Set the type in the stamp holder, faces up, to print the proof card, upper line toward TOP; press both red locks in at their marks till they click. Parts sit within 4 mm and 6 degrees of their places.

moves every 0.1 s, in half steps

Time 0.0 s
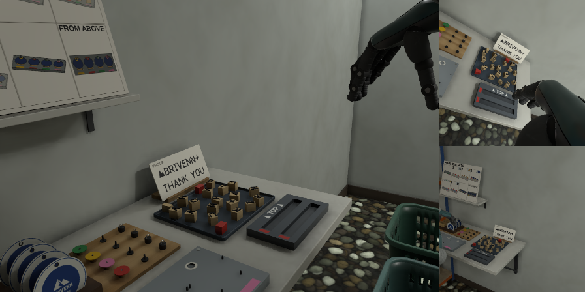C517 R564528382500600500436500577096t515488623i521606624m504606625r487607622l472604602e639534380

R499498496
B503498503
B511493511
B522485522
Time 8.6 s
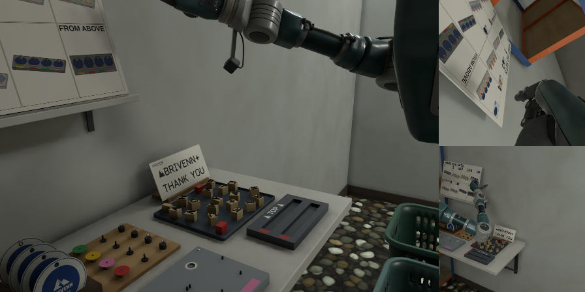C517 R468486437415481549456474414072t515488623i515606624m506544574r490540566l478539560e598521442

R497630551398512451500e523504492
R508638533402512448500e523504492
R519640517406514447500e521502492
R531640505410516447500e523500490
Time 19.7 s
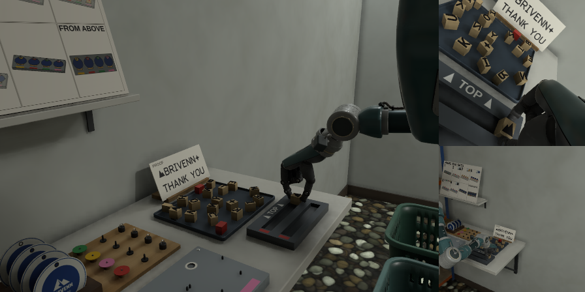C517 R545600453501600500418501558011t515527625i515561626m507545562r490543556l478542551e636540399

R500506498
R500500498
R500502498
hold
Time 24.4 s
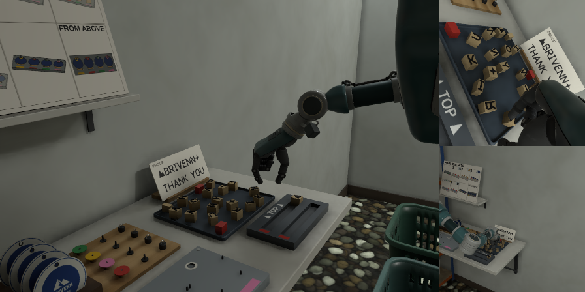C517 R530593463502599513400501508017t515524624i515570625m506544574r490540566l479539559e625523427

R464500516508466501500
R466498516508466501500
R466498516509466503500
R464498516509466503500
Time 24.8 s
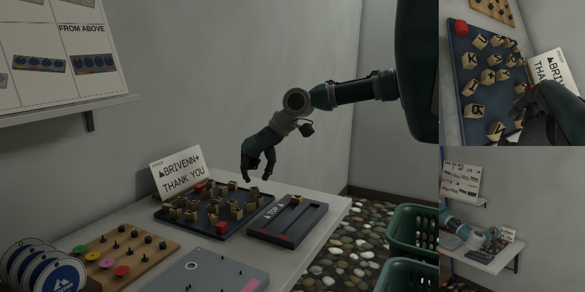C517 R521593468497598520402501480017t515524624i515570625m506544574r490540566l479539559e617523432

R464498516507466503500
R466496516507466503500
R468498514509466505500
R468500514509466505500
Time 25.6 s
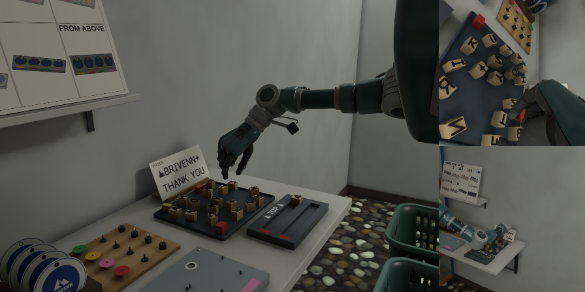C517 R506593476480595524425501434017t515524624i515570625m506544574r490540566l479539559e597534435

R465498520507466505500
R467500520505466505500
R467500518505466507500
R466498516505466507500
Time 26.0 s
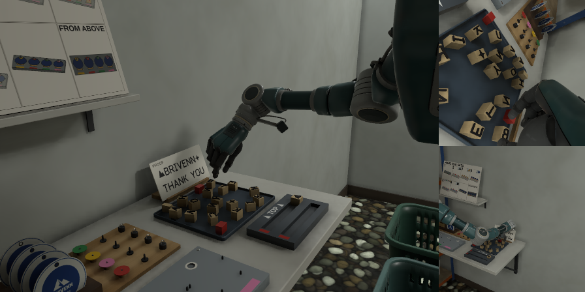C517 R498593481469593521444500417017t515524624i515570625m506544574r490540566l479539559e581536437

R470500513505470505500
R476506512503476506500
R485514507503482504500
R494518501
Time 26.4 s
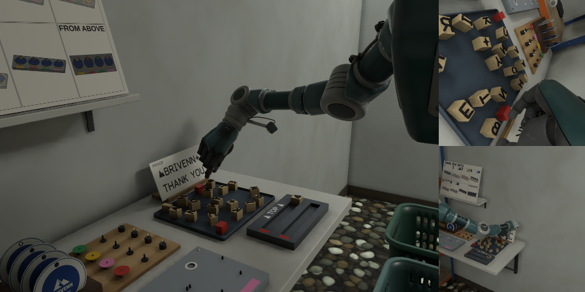C517 R492595484462591517461500408017t515524624i515570625m506544574r490540566l479539559e567534438

R502516498
hold
hold
hold
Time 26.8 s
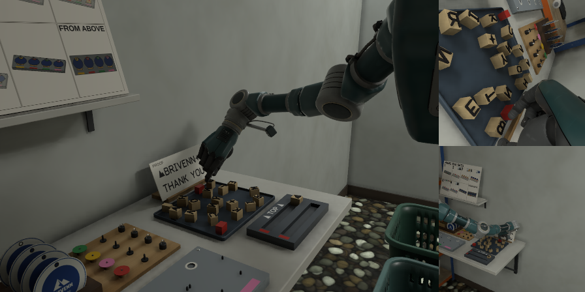C517 R492597484462591517461501408017t515524624i515570625m506544574r490540566l479539559e566534438

R499502496
R499506496500500502500
R499508496
R499508496
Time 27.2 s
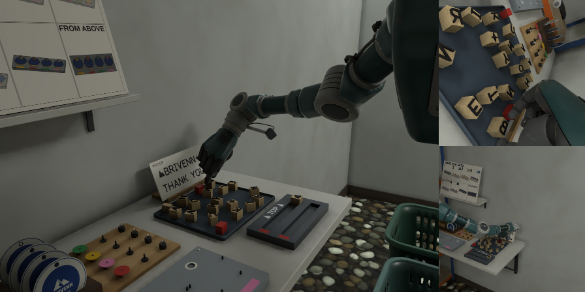C517 R491599484461591517461500408017t515524624i515570625m506544574r490540566l479539559e565535438

R501506496
R503506495
R503506495
R501506496
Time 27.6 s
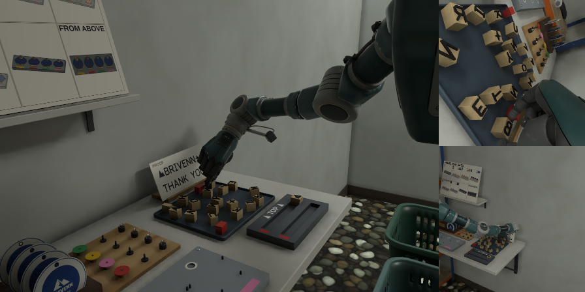C517 R492601484461591517461500408017t515524624i515570625m506544574r490540566l479539559e564535437

R499504496
hold
R501498496
hold
hold
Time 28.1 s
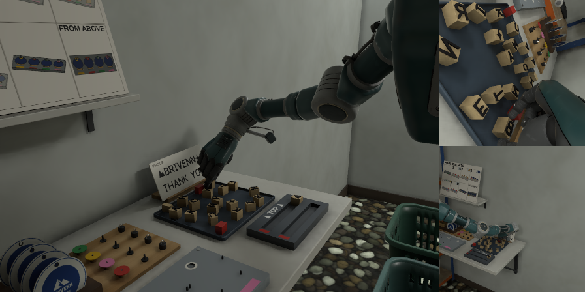C517 R491601484461591517461500408017t515524624i515570625m506544574r490540566l479539559e563535437

hold
Rt501501500i500499500
Rt501504500i500495500
Rt500504500
Rt500504500i500495500
Rt500503500i500495500
Rt500499500i500499500
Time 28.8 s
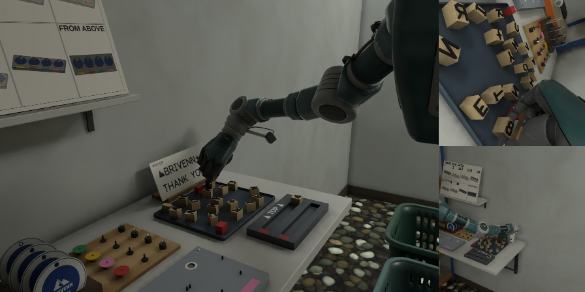C517 R491601484461591517461500408011t515528624i515565626m506544574r490540566l479539559e563535437

Rt500503499i500495498m500500499r500500499
Rt500509498i501491497m500500497r500500497l500500497
Rt501510498l501500497
Rt501510498i501492498m500500497r500500497
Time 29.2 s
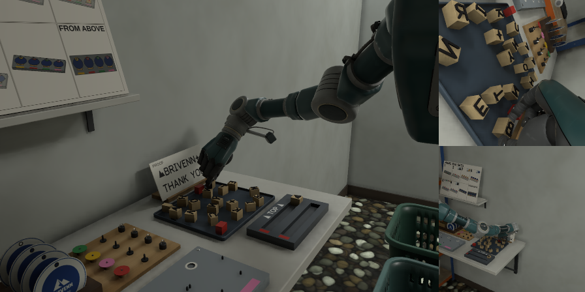C517 R491601484461591517461500408010t515528624i515563625m506544572r490540564l479539558e563535437

Rm500500497r500500497l501501498
Rm500500497r500500497l500500498
Rm500500497r500500497l500500498
Rm500500497r500500497l500500498
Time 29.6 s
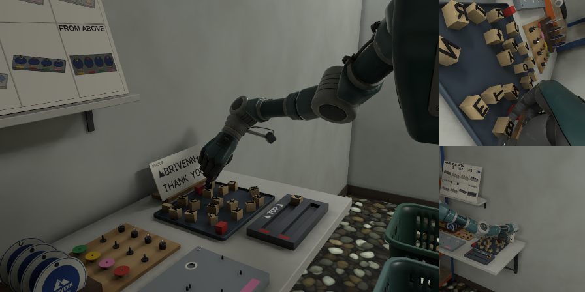C517 R491601484461591517461500408010t515529624i515563625m506544568r490540560l479539555e563535437

R501488496
R501478496m500500497r500501498l500501498
R502472498
R503472495m500500497r499501498
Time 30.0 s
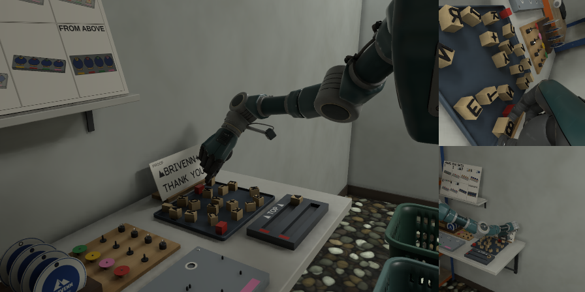C517 R491599484461591517461500408010t515529624i515563625m506544565r491541558l479540552e565535438

R505472493498504500500
R508472488498508500500m500501499r499501499l500501499
R518480485500518500500
R529492479500528500500
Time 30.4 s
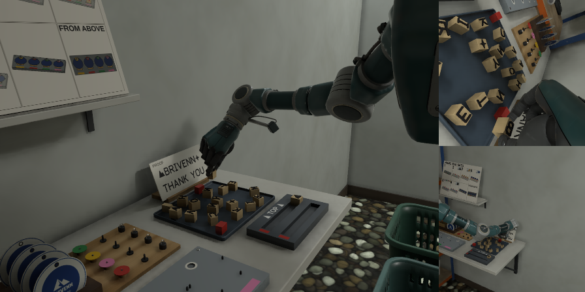C517 R493593482463591519455500411010t515529624i515563625m506545563r490542556l478541551e573536438

R536498473500534502500e592508490
R536496471500534502500e589500489
R534496472500534500500
R532500472500534500500
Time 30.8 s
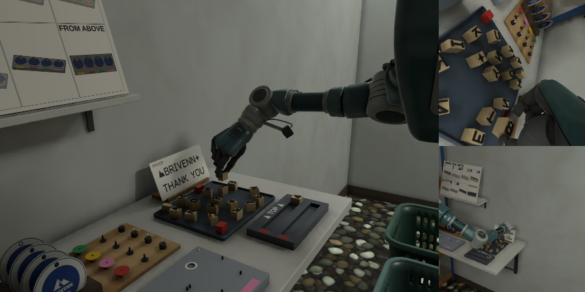C517 R501593477469591528434500425010t515529624i515563625m506545563r490542556l478541551e593536435

R534500472502534500500
R534500472502534502500
R534500472500534502500
R534500472500534500500
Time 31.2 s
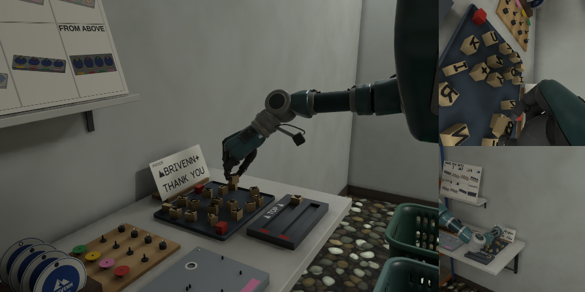C517 R508593472476590536417500445010t515529624i515563625m506545563r490542556l478541551e608532432

R532500474500536500500
R532502472500536500500
R531500470500534500500
R533500470500534500500
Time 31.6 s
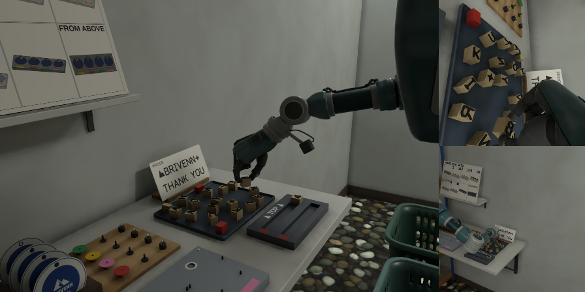C517 R516593467487590541405501468010t515529624i515563625m506545563r490542556l478541551e618527430

R534500472500534500500
R532500474500534500500
R530500474502536500500
R532500472502536498500
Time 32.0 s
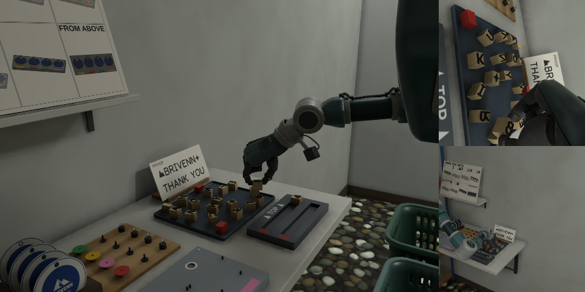C517 R523593462497590543400500493010t515529624i515563625m506545563r490542556l478541551e624536418

R532498474500536498500
R530496476502534500500
R530496474502534498500
R532496474500534498500
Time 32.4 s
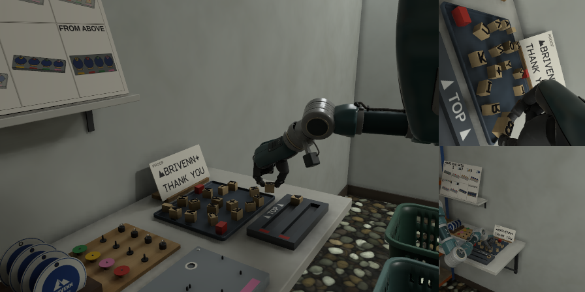C517 R530593456509590542402501519010t515529624i515563625m506545563r490542556l478541551e626546403

R532498476500536498500
R534500476502536500500
R532500476502534500500
R530500476502534498500
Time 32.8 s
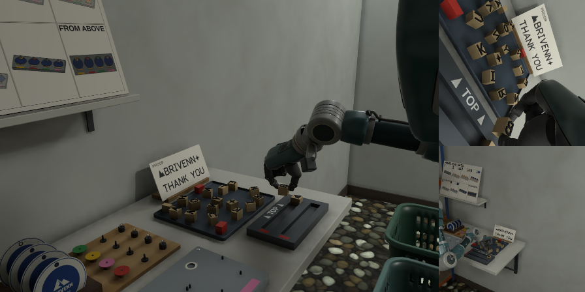C517 R538593451519590539410500544010t515529624i515563625m506545563r490542556l478541551e625554389

R525506479500530498500
R517512483500522498500
R510520490500512498500
R504524497
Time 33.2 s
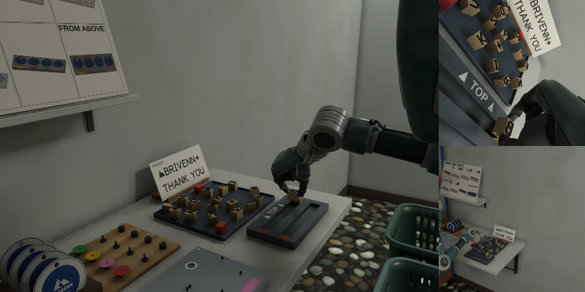C517 R543595448527590534419501559010t515529624i515563625m506545563r490542556l478541551e623558381

R500518500
hold
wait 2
R500500498
hold
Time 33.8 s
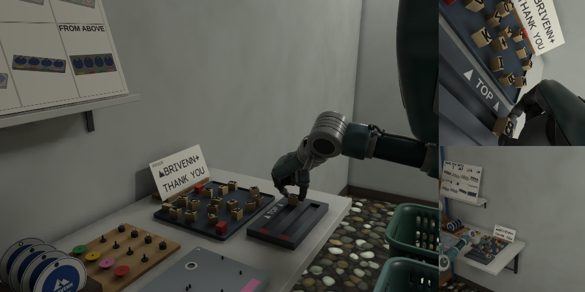C517 R543598448527590534419502559010t515529624i515563625m506545563r490542556l478541551e623558380

R500500500502500502500
R499500504
R498502502
R500504500
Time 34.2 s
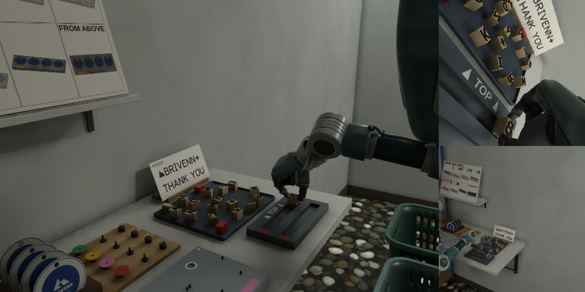C517 R543598449526590535419500559010t515529624i515563625m506545563r490542556l478541551e623558380

R500506498
R497508496
hold
R500502498
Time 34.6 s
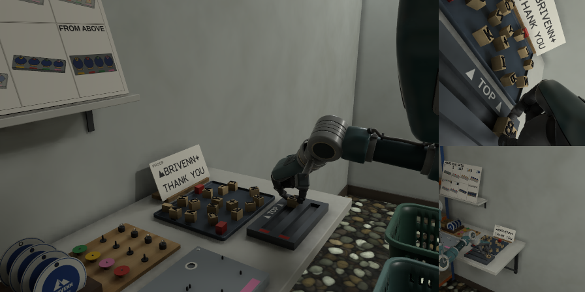C517 R543599449526590535419501559010t515529624i515563625m506545563r490542556l478541551e622559379

R502502502
R502504502
hold
R500500500
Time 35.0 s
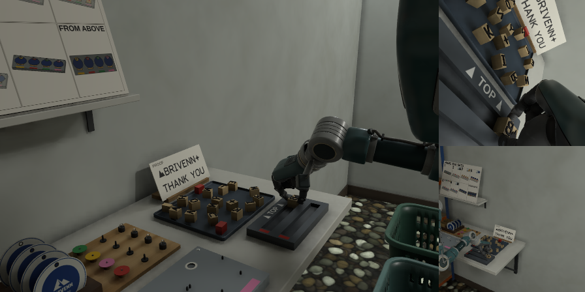C517 R543600449526590535419500559010t515529624i515563625m506545563r490542556l478541551e622558379

hold
hold
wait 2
R498500500
hold
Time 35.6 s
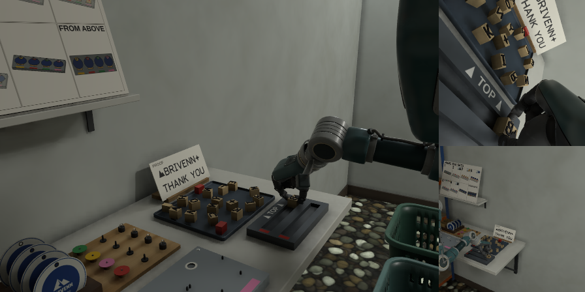C517 R543600449526590535419501559010t515529624i515563625m506545563r490542556l478541551e622558379

R498500500
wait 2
Rt501506499i501495499
Rt500501500i500499500
Rt500499500i500501500
Rt500499500i500502500
Rt500499500i500502500
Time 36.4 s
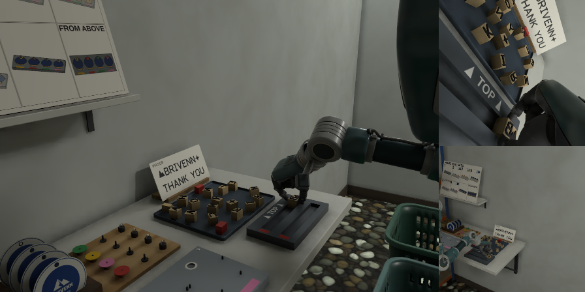C517 R543600450526590535419501559013t515527625i515564625m506545563r490542556l478541551e622559380

Rt500498500i500503500
hold
Rm500499502r500499501l500499501
Ri500501500m500499505r500500502l501498503
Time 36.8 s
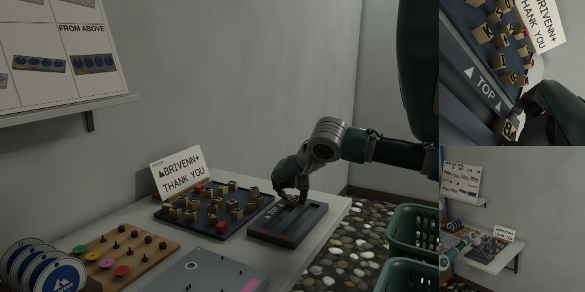C517 R543600450526590535419500559016t515525625i515567625m506545563r490542556l478541551e622559380

Ri500501500m500498507r500499506l500498505
Rm500498505
R500500498m500499504r500500502l500500502
Rr500500502l501500502
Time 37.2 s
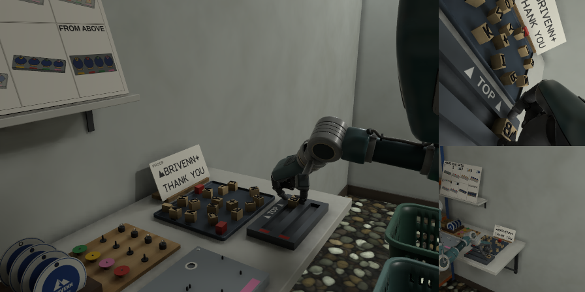C517 R543600450526590535419500559016t515525625i515568625m507542571r490541562l478539556e622559380

Rm500500502
Rm500501502r500500502l500500502
R500496498r500500502l500500502
R499484496m500501502r500500502
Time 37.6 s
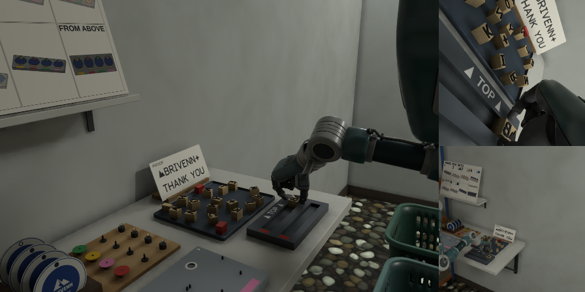C517 R543600450526590535419501559016t515525625i515568625m507543573r490541565l479539559e622559380

R499474496
R499472496500498500500
R498476498500494500500
R496482501498484502500
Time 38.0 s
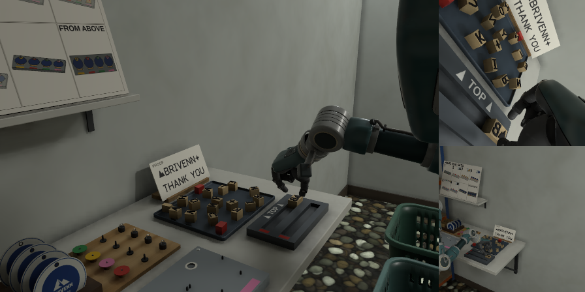C517 R543595449525590536418500557016t515525625i515568625m507543574r490541565l479539559e624557381

R494488501496474503500
R494494501496468503500
R494496501496466503500
R494498501494466503500
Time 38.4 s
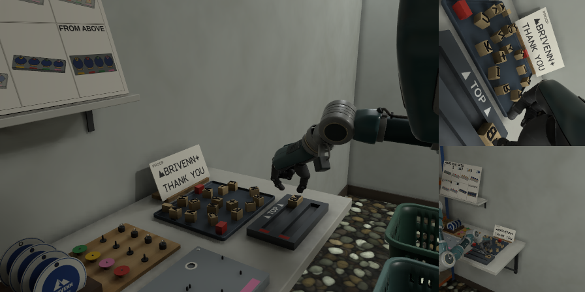C517 R541593450516591538407500538016t515525625i515568625m507543574r490541565l479539559e631549390

R492498501494466501500
R492500501494466501500
R492502501494466501500i500501500
R492502501494464501500
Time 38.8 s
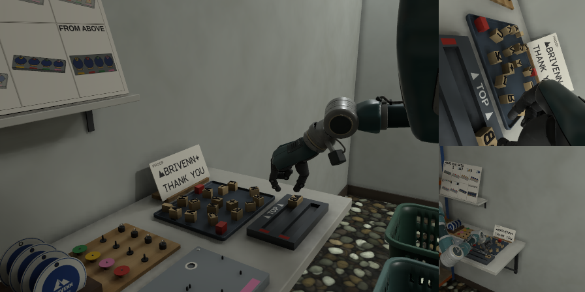C517 R539593451504593536400501510016t515525625i515569625m507543574r490541565l479539559e636536402

R494500501494464501500
R494498501494466501500
R492498501494466499500t500499500
R492498501494466499500e481428566
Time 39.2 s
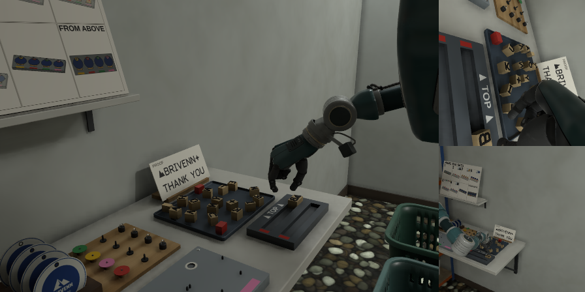C517 R537593451495595532401501483017t515524625i515569625m507543574r490541565l479539559e636519418

R492500503496466499500e478450548
R492498503496466499500e478472534
R490498502493466497500e478490526
R492500501493466497500e477500522
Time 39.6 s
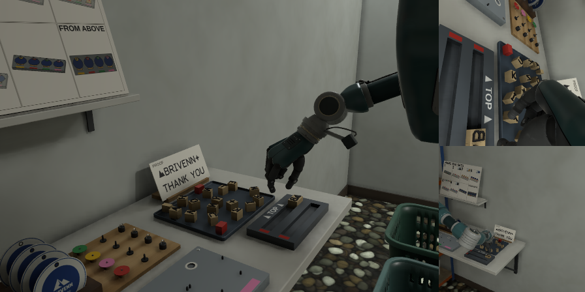C517 R535593452489596526409501459017t515524625i515569625m507543574r490541565l479539559e632512426

R492500501496464499500e477504520
R490498500496464499500
R490496500495466497500i499501500
R492496499495466497500
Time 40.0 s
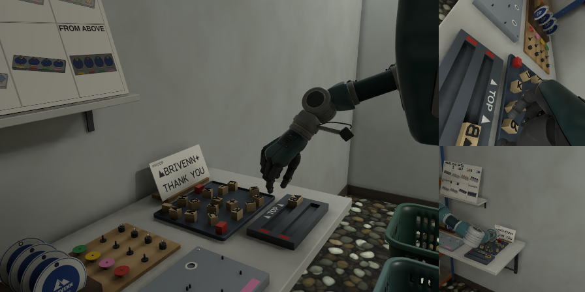C517 R533593453485597520423501437018t515524625i515570625m507543574r490541565l479539559e626512431

R492498499495464497500
R492498501495464495500
R492498501497466494500t500499500
R492498501497466496500
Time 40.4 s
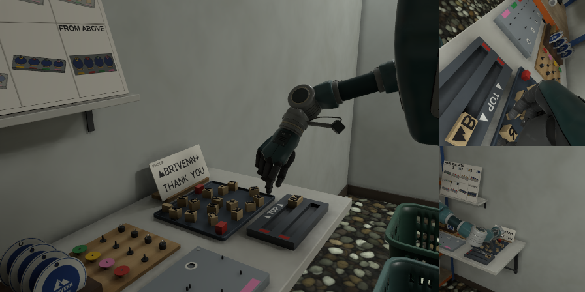C517 R532593453484598513442501418018t515524624i515570625m507543574r490541565l479539559e619516435

R492500501497466496500
R492500501497466494500
R492498501497466494500i500501500
R492498501499466494500
